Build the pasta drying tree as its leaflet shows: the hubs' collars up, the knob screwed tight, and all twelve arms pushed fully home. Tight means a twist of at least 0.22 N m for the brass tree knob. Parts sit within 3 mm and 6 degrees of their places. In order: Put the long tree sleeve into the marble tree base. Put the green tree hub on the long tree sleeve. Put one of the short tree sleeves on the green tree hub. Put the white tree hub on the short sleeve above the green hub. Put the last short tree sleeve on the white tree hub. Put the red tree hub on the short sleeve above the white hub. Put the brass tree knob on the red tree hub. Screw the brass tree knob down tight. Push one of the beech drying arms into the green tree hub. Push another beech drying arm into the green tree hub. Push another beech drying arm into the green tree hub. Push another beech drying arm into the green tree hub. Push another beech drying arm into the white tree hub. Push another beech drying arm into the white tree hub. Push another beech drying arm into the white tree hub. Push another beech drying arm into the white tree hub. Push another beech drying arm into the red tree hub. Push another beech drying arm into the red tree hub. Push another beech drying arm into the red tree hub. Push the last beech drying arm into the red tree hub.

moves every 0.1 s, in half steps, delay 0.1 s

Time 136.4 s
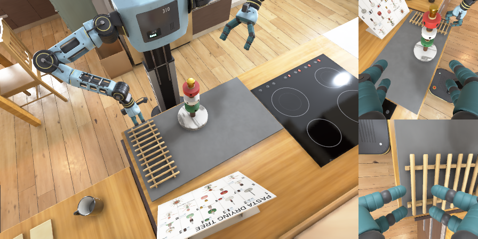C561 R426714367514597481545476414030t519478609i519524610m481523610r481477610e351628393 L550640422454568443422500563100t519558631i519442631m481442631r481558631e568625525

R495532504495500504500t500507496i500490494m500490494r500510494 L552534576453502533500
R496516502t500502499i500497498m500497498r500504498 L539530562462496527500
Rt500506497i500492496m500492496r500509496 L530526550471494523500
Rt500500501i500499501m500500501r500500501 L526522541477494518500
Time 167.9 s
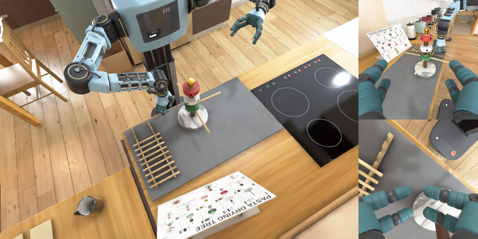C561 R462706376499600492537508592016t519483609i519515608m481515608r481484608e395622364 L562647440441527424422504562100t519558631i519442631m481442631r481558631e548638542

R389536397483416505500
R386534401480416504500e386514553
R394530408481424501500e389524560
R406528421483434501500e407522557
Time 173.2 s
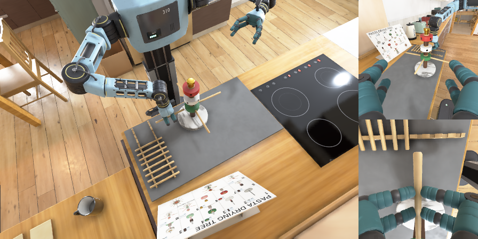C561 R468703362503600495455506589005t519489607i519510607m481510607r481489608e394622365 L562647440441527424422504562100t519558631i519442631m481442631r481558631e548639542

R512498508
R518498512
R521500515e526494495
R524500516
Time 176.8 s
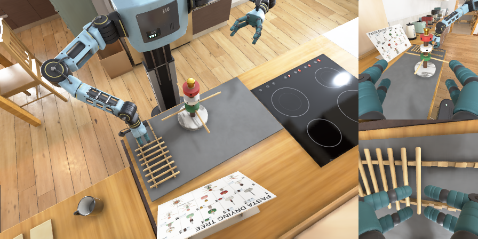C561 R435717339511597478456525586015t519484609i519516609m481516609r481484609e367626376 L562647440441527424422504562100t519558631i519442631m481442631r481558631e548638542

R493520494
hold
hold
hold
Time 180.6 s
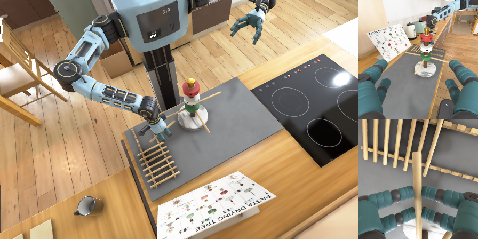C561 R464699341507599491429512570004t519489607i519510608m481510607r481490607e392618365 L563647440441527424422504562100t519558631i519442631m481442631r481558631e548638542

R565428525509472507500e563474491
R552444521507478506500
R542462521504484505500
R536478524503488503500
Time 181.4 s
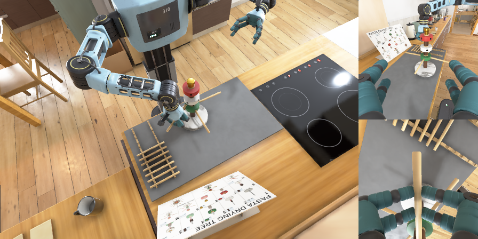C561 R479685348502600498417503555004t519489607i519510607m481510607r481490607e404614364 L563647440441527424422504562100t519558631i519442631m481442631r481558631e548638542

hold
hold
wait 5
R498500505
R499500509
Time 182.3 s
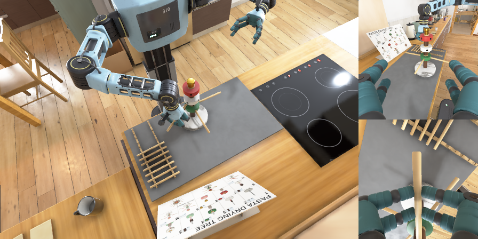C561 R479685348502600498417503555004t519489607i519510607m481510607r481490607e404614364 L562647440441527424422504562100t519558631i519442631m481442631r481558631e548638542

R502500514
R505498517
R509498522
R513498525
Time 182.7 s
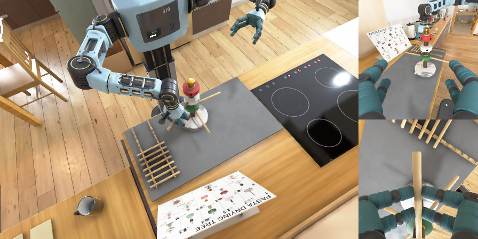C561 R480685350502600498417503555004t519489607i519510607m481510607r481490607e405614364 L562647440441527424422504562100t519558631i519442631m481442631r481558631e548638542

R514500527
R514500527
R511498521
R507498517
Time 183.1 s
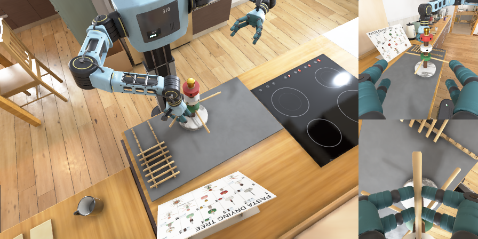C561 R483685354502600498417503555004t519489607i519510607m481510607r481490607e407614364 L563647440441527424422504562100t519558631i519442631m481442631r481558631e548638542

R503498512
Rt500503499i500495497m500496498r500505497
Rt500501499i500498499m500499499r500502499
R496498502500500500500t500499500i500501500m500501500r500499500
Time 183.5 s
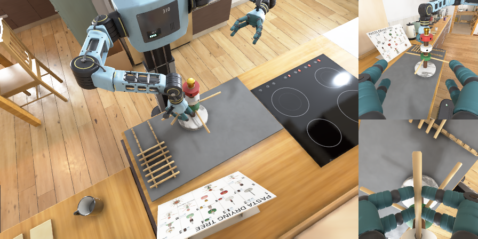C561 R484685356502600498417503555004t519489607i519510607m481510607r481490607e408614364 L563647440441527424422504562100t519558631i519442631m481442631r481558631e548638542

Rt500497500i500503500m500503500r500497500
Rt500495500i500505500m500505500r500495500
Rt500493500i500508500m500507500r500493500
Rt500494501i500507501m500506501r500494501
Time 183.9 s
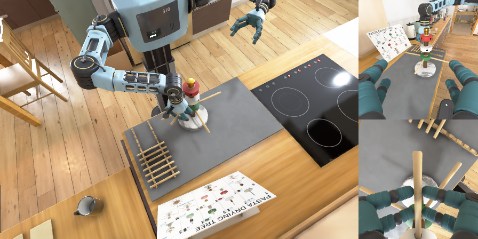C561 R484685356502600498417503555012t519485607i519513608m481514608r481486608e408614364 L562647440441527424422504562100t519558631i519442631m481442631r481558631e548638542

Rt500497501i500504501
Rt500499501
R494490500500502500500t500500501
R488472498499504498500
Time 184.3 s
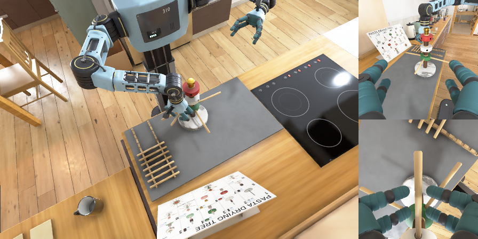C561 R484685356502600498417503555021t519481608i519519609m481518608r481481609e408614364 L563647440441527424422504562100t519558631i519442631m481442631r481558631e548638542

R476460495499508498500i500499500m500499500r500501500e476476504
R456462488497514499500t500503499i500495498m500495498r500505498
R428478478497524497500t500501499i500498499m500499499r500502499
R402500468496534495500t500504498i500495498m500495498r500505498
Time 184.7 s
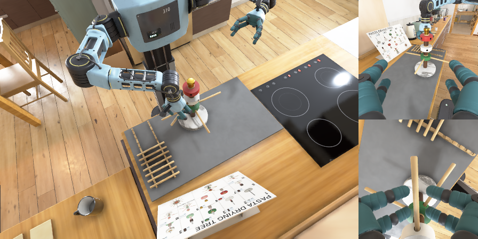C561 R481680355503600497419504558020t519481609i519518609m481518608r481482609e404611364 L563647440441527424422504562100t519558631i519442631m481442631r481558631e548638542

R384526458495540493500t500501500i500499500m500499500r500501500
R382550452492540492500t500503499i500496498m500496498r500504498
R391574448490536491500t500500501i500499501m500500501r500500501e405532527
R404592447486530488500t500500501i500502502m500502502r500499502e420536527
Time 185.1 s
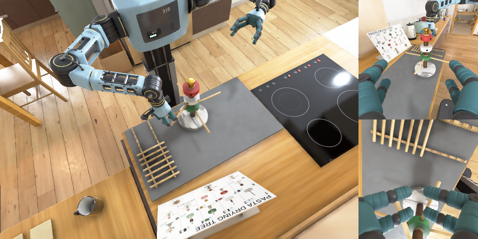C561 R464683348506600493433509573014t519484608i519514607m481514607r481485607e388613367 L562647440441527424422504562100t519558631i519442631m481442631r481558631e548638542

R410606447486524488500e435536525 Le502500499
R412612451485522489500
R416610455485520491500
R426598464489516494500r500499500
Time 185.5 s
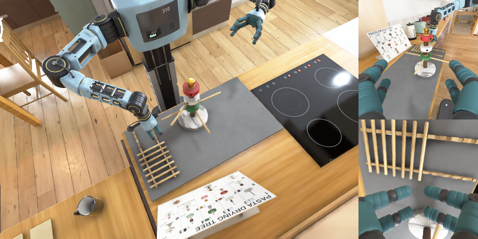C561 R448701338511598484447519583015t519484609i519516609m481516609r481485609e374620372 L562647440441527424422504562100t519558631i519442631m481442631r481558631e548638542

R442582470490512496500
R458566477492510497500
R473554481
R483548485495504498500
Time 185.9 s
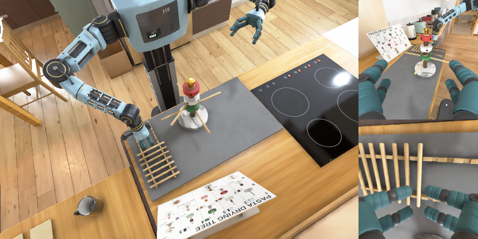C561 R439714333512597479453524585015t519484609i519516609m481516609r481484609e372624373 L562647440441527424422504562100t519558631i519442631m481442631r481558631e548638542

R489538489
R494522496497502499500
hold
R498502501
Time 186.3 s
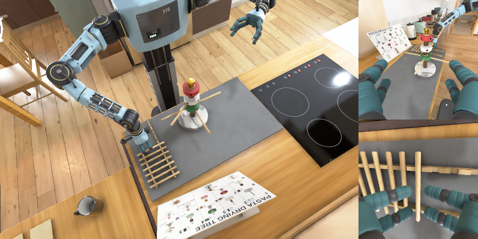C561 R437720331512597477455526585015t519484609i519516609m481516609r481484609e372626373 L562647440441527424422504562100t519558631i519442631m481442631r481558631e548638542

hold
hold
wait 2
R501518497
R506536493
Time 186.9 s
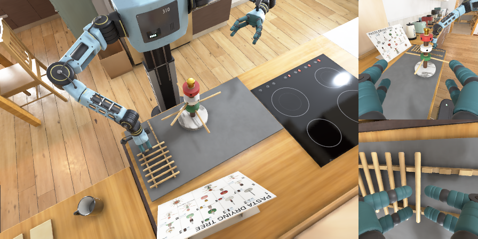C561 R437721331512596477455526586015t519484609i519516609m481516609r481484609e373627373 L562647440441527424422504562100t519558631i519442631m481442631r481558631e548638542

R507548491
R508548488500500500500
R505540491
R502528495t500505500i500495500m500495500r500505500
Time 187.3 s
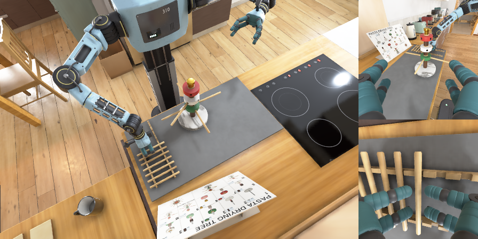C561 R438729329512597477455526586015t519484609i519516609m481516609r481484609e378630371 L562647440441527424422504562100t519558631i519442631m481442631r481558631e548638542

R501516497500500500500
R500508500i500495500m500495500r500505500
Rt500501500i500498499m500498499r500502499
R498502501t500502498i500495497m500496497r500504497
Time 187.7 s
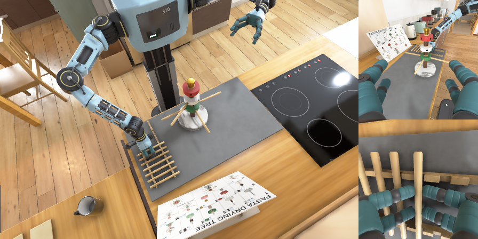C561 R439731328512597477455526586007t519488609i519512609m481512609r481488609e379631370 L562647440441527424422504562100t519558631i519442631m481442631r481558631e548638542

Rt500505496i500492494m500493494r500507494
Ri500492494m500492495r500508494
Rm500493496r500507495
hold
R499486503500502500500e501486497
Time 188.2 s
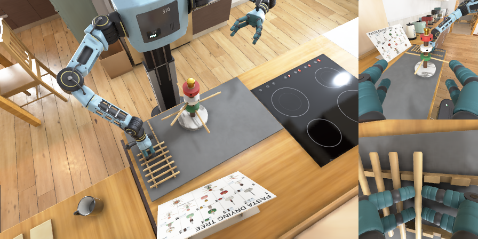C561 R439732328512597477455526586005t519489607i519511608m481510607r481489607e379631370 L562647440441527424422504562100t519558631i519442631m481442631r481558631e548638542

R500464506500504500500e490480502
R503434518503512501500e479472507
R510406535505522502500e472462510
R518390558509538501500
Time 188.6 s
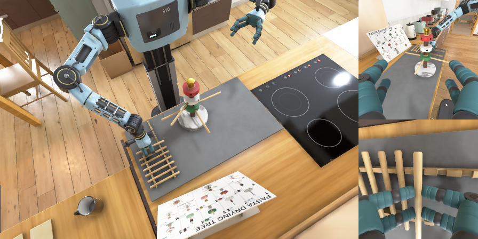C561 R439725330511597477459525588005t519489607i519511608m481510608r481489607e378629370 L562647440441527424422504562100t519558631i519442631m481442631r481558631e548638542

R525386580513552501500
R535392598515560500500 L499498503
R542400610518564501500
R552412617518562501500
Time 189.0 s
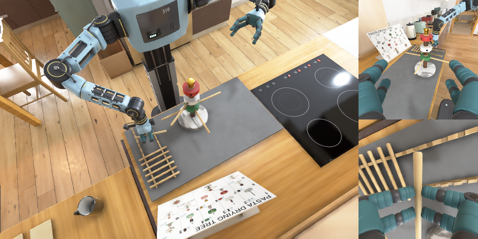C561 R443707342505598481485519597005t519489607i519510608m481510608r481489607e373623372 L562647440441527424422504562100t519558631i519442631m481442631r481558631e548638542

R560422620516556502500e541472478
R565434627516552502500
R564442631515548500500
R560450636515546500500
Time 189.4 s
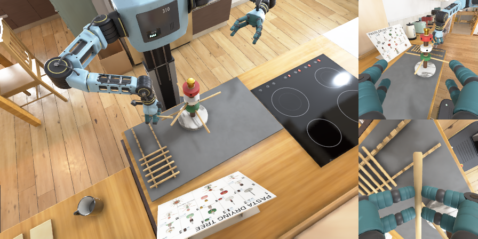C561 R453695362500599488516511598005t519489607i519510608m481510608r481489607e378619370 L562647440441527424422504562100t519558631i519442631m481442631r481558631e548638542

R552454639516544497500
R542460630516542497500e562486482
R533468614514536496500
R526476593512530497500
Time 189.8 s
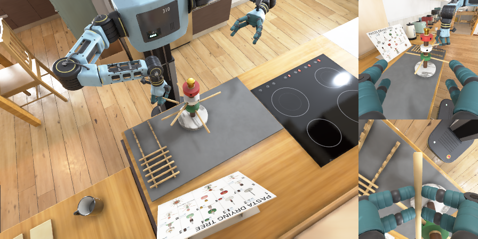C561 R462688383499600496540504592005t519489607i519510608m481510608r481489607e389617366 L563647440441527424422504562100t519558631i519442631m481442631r481558631e548638542

R523484575512524497500
R523490555509518496500
R525496537507514497500
R523500523506510498500
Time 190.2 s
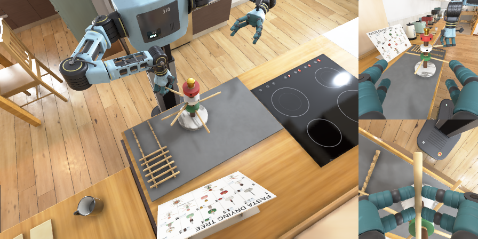C561 R467685396501600501553498585005t519489607i519510608m481510608r481489607e398616364 L563647440441527424422504562100t519558631i519442631m481442631r481558631e548638542

R514500512
hold
hold
hold
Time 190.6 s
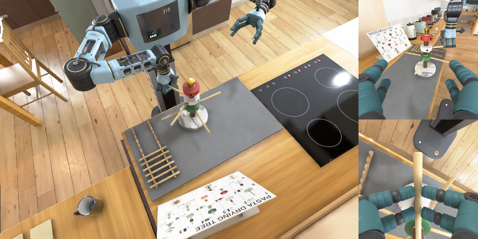C561 R469685397501600503555497584005t519489607i519510608m481510608r481489607e400616364 L563647440441527424422504562100t519558631i519442631m481442631r481558631e548638542

R499500498499500498500
R502500495498500496500
R508500492
R511500491
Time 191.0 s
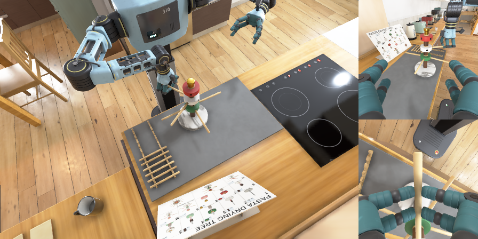C561 R470685396502600502555497584005t519489607i519510608m481510608r481489607e400616364 L563647440441527424422504562100t519558631i519442631m481442631r481558631e548638542

R517498489
R520498485
R522498484
R522500484
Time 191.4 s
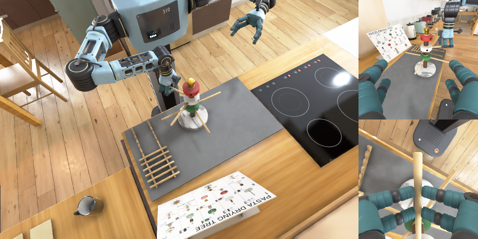C561 R473685394503600502555497584004t519489607i519510608m481510608r481489607e402617364 L563647440441527424422504562100t519558631i519442631m481442631r481558631e548638542

R517500489
R514500492
hold
R503500497t500503498i500495497m500495497r500505498
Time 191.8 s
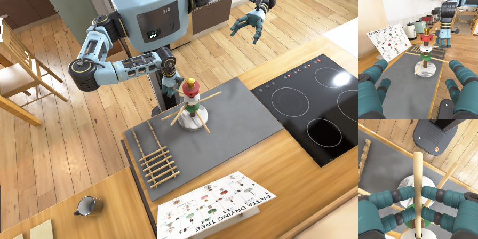C561 R476685392503600502555497584005t519489607i519510608m481510608r481489607e405617363 L563647440441527424422504562100t519558631i519442631m481442631r481558631e548638542

R497498499t500501499i500498499m500498499r500502499
Rt500499500i500501500m500501500r500499500
Rt500497500i500503500m500503500r500497500
R498500501t500495500i500505500m500505500r500495500
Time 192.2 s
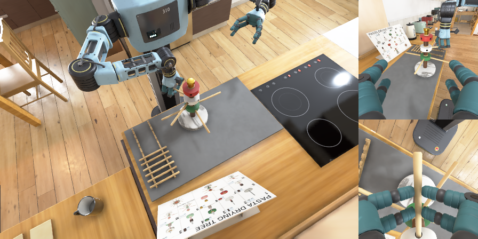C561 R476685392503600502555497584008t519488608i519512608m481512608r481488608e404617363 L562647440441527424422504562100t519558631i519442631m481442631r481558631e548638542

Rt500493500i500507500m500507500r500493500
Rt500494501
Rt500497501m500504501r500496501
Ri500502501
